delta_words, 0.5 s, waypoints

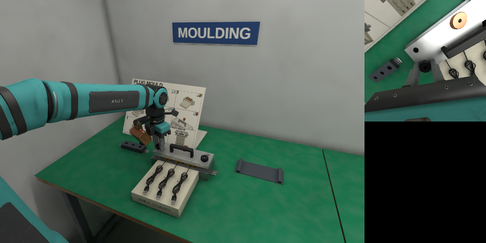R -113 499 695, 0 100 0, 70 0 -71, 28. Base. Camera 1382, -2 48 88, 100 3 0

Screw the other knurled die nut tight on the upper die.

R right 0 cw 33 close 28 B500500500
